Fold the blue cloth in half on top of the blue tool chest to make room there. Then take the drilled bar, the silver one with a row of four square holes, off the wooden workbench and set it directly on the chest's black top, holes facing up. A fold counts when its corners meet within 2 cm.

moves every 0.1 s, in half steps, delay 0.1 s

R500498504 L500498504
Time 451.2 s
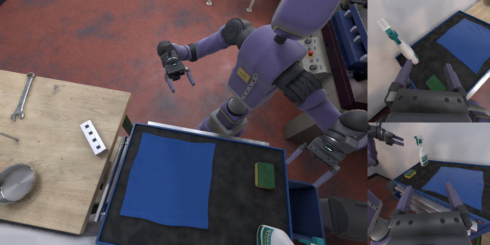C566 R510627343540507408408503460068e523656419 L587614265438550439443524578068e652633299

R500500502
R496500497499504504500
R485502490499510510500
R476504483500514516500
R465506476499520522500
R452506470498526531500
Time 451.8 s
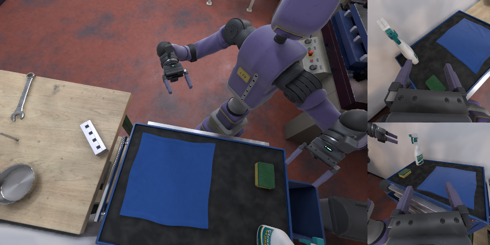C566 R506627340533510406406496466068e522656418 L586614266438550439443524578068e652633299

R443504465499530540500
R433502464500534550500e482484486
R425496465499538561500e482482486
R420486470499540571500e483482480
R420472472500540581500e481480476
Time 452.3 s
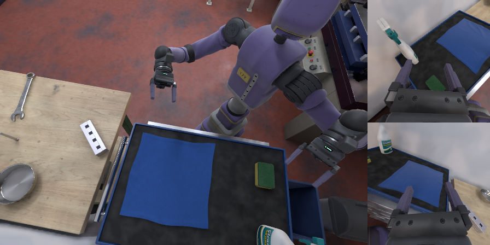C566 R489628330500515401410456493068e518652413 L586614266438550439442524578068e652633299

R422458473503540592500e479478474
R431442478505538602500e480476472 L502498502
R447424480508536612500e480472472
R467410480509536624500e480470472
R493402477512532631500e482468472
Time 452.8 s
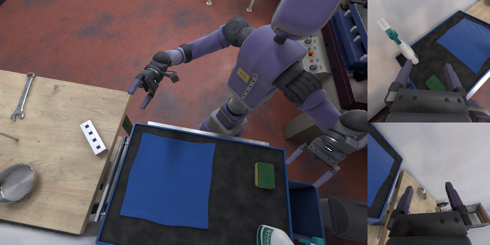C566 R470616321458497409481403512068e513646407 L587614265438550439443524578068e652633299

R523398473517526639500e482464472
R550406466520522645500e485462474
R575424458522520648500e485460474
R597450452525514650500
R606482449529510654500
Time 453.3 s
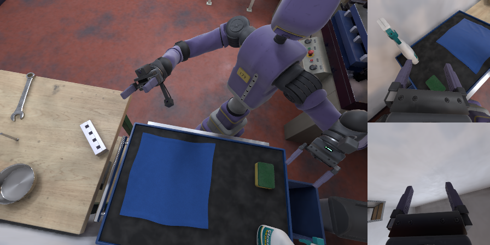C566 R477591312470457415590459489068e508636400 L587614265438550439442524578068e652633299

R603514449533506653500e491456479
R589548453539504648500e494458481
R568578459542500646500e494456483
R537594473545498639500e494454483
R506602487548498631500e496456484
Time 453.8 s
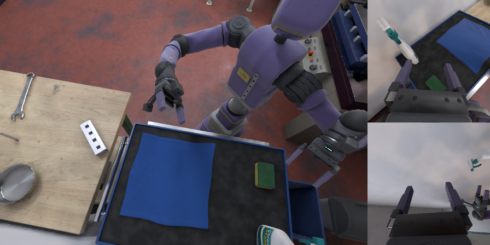C566 R502598297519482403552585494068e506625395 L587614265438550439442524578068e652633299

R478600501551498621500e500462486
R454590516554498610500e502466486
R435576528555500600500e502466488
R422558538551502590500e503468492
R419538544548504579500e503472494 L500498504
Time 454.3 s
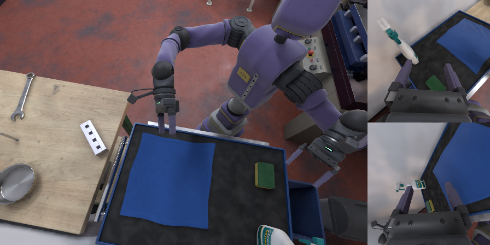C566 R494624298504548412447576539068e505614393 L587614265438550439442524578068e652633299

R425522546545506567500
R433510545539506554500
R442500539532506544500
R456496534524506533500
R471496526517504522500
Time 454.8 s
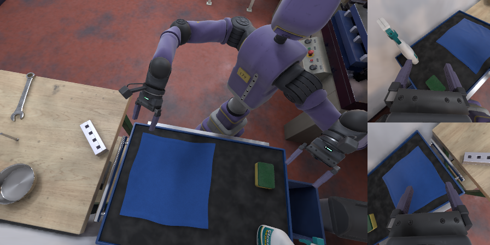C566 R474630309465569437421514560068e506607392 L587614265438550439443524578068e652633299

R486496516510502513500
hold
hold
hold
hold
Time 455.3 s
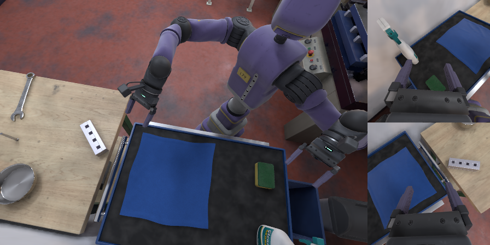C566 R469629312456570444421500562068e506605392 L587614265438550439443524578068e652633299

R503498506
R503498508
hold
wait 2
R502498504500500500467 L487498506504500498493
L467496508509498495487
